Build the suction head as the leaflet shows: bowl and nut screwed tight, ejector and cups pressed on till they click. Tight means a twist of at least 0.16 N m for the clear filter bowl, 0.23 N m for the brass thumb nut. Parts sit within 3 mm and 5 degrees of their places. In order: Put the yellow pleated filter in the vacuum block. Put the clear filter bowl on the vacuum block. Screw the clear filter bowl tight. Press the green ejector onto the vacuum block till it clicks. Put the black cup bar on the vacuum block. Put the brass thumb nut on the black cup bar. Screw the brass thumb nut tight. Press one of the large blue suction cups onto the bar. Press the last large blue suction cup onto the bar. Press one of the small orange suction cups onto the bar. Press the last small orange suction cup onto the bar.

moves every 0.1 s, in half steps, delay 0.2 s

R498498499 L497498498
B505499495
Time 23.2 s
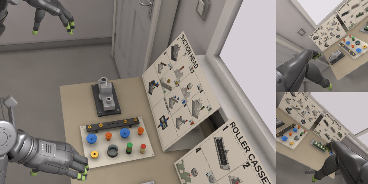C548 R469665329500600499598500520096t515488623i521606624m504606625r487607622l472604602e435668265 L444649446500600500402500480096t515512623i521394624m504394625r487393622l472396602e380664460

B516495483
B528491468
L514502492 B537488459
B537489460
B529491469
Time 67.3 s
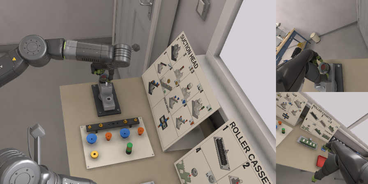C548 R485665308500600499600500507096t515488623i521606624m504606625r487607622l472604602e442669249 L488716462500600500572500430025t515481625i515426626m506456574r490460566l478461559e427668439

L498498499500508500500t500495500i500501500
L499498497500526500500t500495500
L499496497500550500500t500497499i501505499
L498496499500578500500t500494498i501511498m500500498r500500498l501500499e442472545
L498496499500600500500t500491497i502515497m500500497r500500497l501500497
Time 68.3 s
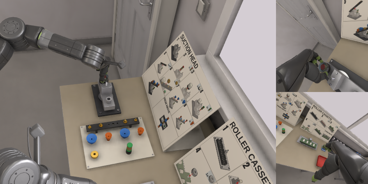C548 R485665308500600499600500507096t515488623i521606624m504606625r487607622l472604602e443669250 L487716462499600500461499408020t515477624i515428625m507456570r490460562l479461556e402669462

L499496497498608499500m500500497l500500498
L497496498501602498500e454534524
L497496498501598498500m500500497r500499498l500499498
L497496498500594500500
L498496499498592499500
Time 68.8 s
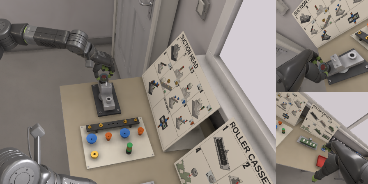C548 R485665308500600499600500507096t515488623i521606624m504606625r487607622l472604602e443669249 L487716463499600501402499480020t516478624i514429625m507456565r490460559l479460553e387679471

L498496499498590499500t500488498m500499498r500499499l500499499
L499496497501594498500
L499496497501598498500
Re502500501 L498498499500598500500t499488498r499499499l500499499e588508463
L498498499500592500500
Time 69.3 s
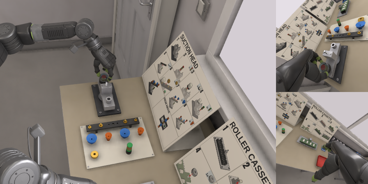C548 R485665308500600499600500507096t515488623i521606624m504606625r487607622l472604602e443669249 L488716463500600500422500562021t517478625i515429625m507455562r490459557l478459552e396682468

L498496496500564500500
L498496496502530501500
Lt497488497r500499499
hold
Li502510497
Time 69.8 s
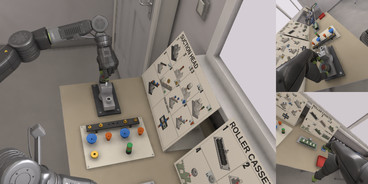C548 R485665308500600499600500507096t515488623i521606624m504606625r487607622l472604602e443669250 L488716463501600500459501591021t517478625i515429626m507455562r490457556l478458551e410682461

Lt499495499i501505499
L497498498501496503500t501500500i499500500r500501500
L498498496502494501500t500501500i499499500
L498498496502494501500t501502500i500498500
L498498496502478501500t500502500i500498500
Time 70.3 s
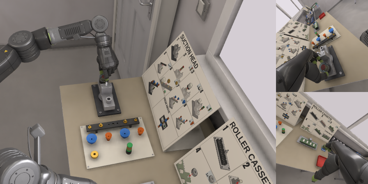C548 R485665308500600499600500507096t515488623i521606624m504606625r487607622l472604602e443669249 L488716463501600500456500590023t517480625i515428625m507455562r490458556l478458551e409682461

L497496498500454500500t500503500i500497500
L496496500500430500500t499504500i500496500m500501505r500501502l500501501e428502537
L496496500500412500500t499502500m500502507r500501506l501502505
L498496496500404500500m500502508r500501505l500502504
L500500496500404500500t499499500m500500506l501502506
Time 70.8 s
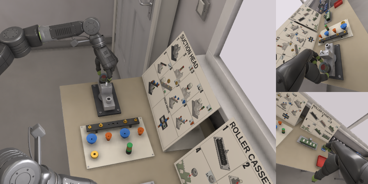C548 R485665308500600499600500507096t515488623i521606624m504606625r487607622l472604602e442668249 L488716463499600501419499559029t516484625i515424625m507457567r490459558l478459552e395683469

L502496497501406498500m500499505r500500505l500500503
L499496497501406498500l500500503e483488502
L497496498501406498500r500500504l500500502
L497496498500400500500
L498496499500394500500
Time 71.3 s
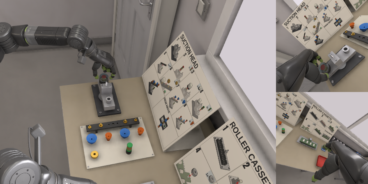C548 R485665308500600499600500507096t515488623i521606624m504606625r487607622l472604602e443669249 L487716463499600500403500475028t515483625i515423625m507456574r490460565l478460558e388682471

L499496497500390500500l501500501e562462469
L499498497500388500500
L498496499502386501500e585466448
L497500498501388503500
L498498496501388503500e590482432
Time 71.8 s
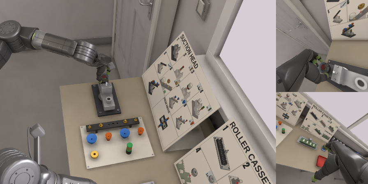C548 R485665308500600499600500507096t515488623i521606624m504606625r487607622l472604602e442669249 L487716463501600499471500404028t515483625i515423625m507456574r490460566l479461560e404674462

L498498496499388502500e590482423
L498496496499394502500e585490420
Re501500498 L497498498499408502500e574486416
L497498498499436502500e551486430
L498492496500472500500
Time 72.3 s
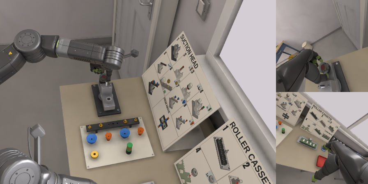C548 R485665308500600499600500507096t515488623i521606624m504606625r487607622l472604602e442668249 L487717462500600499563500423028t515483625i515423625m507456574r490460566l479461560e425669443

hold
hold
hold
hold
L498498499500504500500t500496500i500504500
L498498499501506498500t500495500i500505500
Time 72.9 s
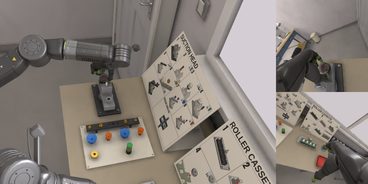C548 R485665308500600499600500507096t515488623i521606624m504606625r487607622l472604602e442668249 L488716462500600499573500431028t515483625i515423625m507456574r490460566l479461560e428668439

L497498498501506498500t500495500i500505500
L497496498500510500500t500495500i500505500
L498496499500530500500t499499500i500502500
L498496499500552500500t500491498i501510498m500500499r500500499l500500499
L497498498500558500500t501483495i503518495m500500497r500500497l500500497e459478532
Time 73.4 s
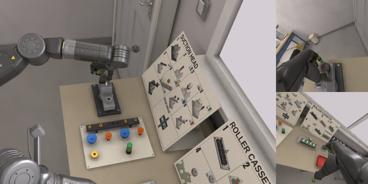C548 R485665308500600499600500507096t515488623i521606624m504606625r487607622l472604602e442668249 L488716462500600499566500425022t516479625i515427626m507456574r490460566l479461560e425667442

L498498496500556500500t501477493i503523493
L499496497500554500500i503521494m500500497r500500497l501500497
L499496497500552500500i503522494m500500497r500500497l501499498
L498496496501550498500m500500497l501499498
L497496498501546498500m500500497r500500497l500500498e464514535
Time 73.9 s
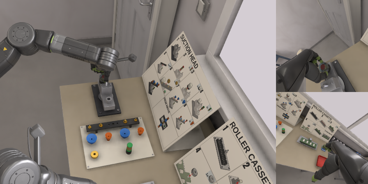C548 R485665308500600499600500507096t515488623i521606624m504606625r487607622l472604602e443669249 L487717462499600500516500401019t516477624i515429625m507456570r490460562l479460556e414663451

L498496499500544500500
L498496499500544500500m500500497r500499497l500500498
L498496499498544499500e466524531
L497496498498544499500t501478494m500500497r500499498l500499498
L497496498500544500500
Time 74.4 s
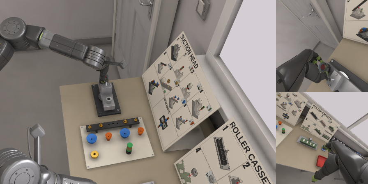C548 R485665308500600499600500507096t515488623i521606624m504606625r487607622l472604602e443669249 L487717462500600500477500403019t516477624i516429625m507456566r490459559l479460553e404667460

L497496498500544500500m500499498r500499498
L498496499500544500500
L498496499500544500500l500499499
L498494499498544499500
L499494497498544499500
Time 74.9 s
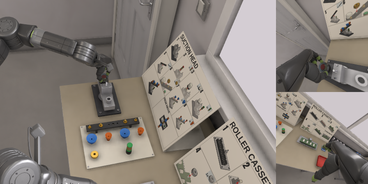C548 R485665308500600499600500507096t515488623i521606624m504606625r487607622l472604602e443669249 L487717463499600500440500420019t516477624i516430625m507455563r490458556l478459552e395673466

L498496499501544498500
L498496499501544498500
L498496499500544500500
L498496499500544500500
L498496499500544500500e488506505
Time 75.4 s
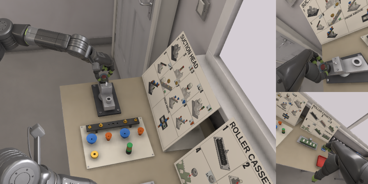C548 R485665308500600499600500507096t515488623i521606624m504606625r487607622l472604602e443669249 L487717463500600501411500455019t517477624i516430625m507455563r490458556l478458551e389678470

L498496499498544499500
L498496496498544499500
L498496496500544500500t496477494r499499500
L498496496500534500500
L498496496500522500500
